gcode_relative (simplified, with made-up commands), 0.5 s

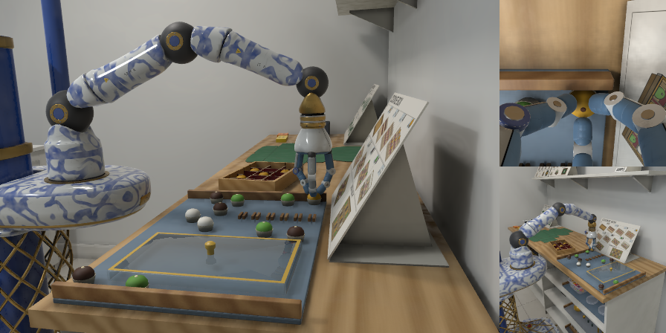R 670 25 45, 1 0 -100, 85 -52 1, 15, tips 0 -15 147, 13 8 147, -14 8 147. Base. Camera 729 -1019 307, -20 96 -19, 98 19 -4

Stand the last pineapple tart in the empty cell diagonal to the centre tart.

G91 G1 X-0.9 Y-9.8 Z0.0 A0.0 B0.0 C0.0 S15.4
M100 (thumb) 0.0 -1.1 0.0
M100 (index) 0.5 0.7 -1.0
M100 (middle) 0.6 -1.0 -0.7
